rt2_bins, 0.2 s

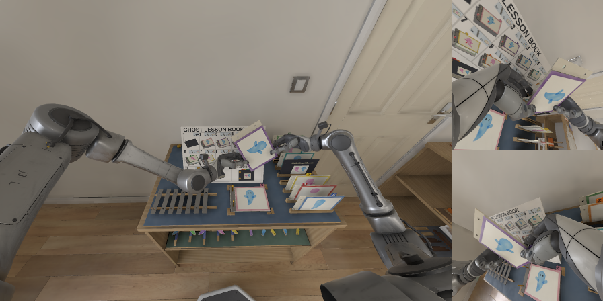R 559 -303 1053, -9 92 -39, 96 -2 -27, 0, tips 17 42 134, 23 58 135, 7 57 135, -11 56 131. L 557 -181 1028, -7 -100 -4, -93 5 36, 29, tips 15 -29 134, 26 -74 135, 7 -74 135, -11 -43 71. Base. Head -12 41. Camera 138 -20 1474, 73 -15 -67, -20 -98 0

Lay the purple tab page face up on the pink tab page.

0 128 128 128 128 128 128 255 128 128 128 128 128 128 128 128 128 128 128 128 127 120 128 128 128 128 191 129 124 128 128 130 128 128 130 128 128 128 127 128 128 128 128 128
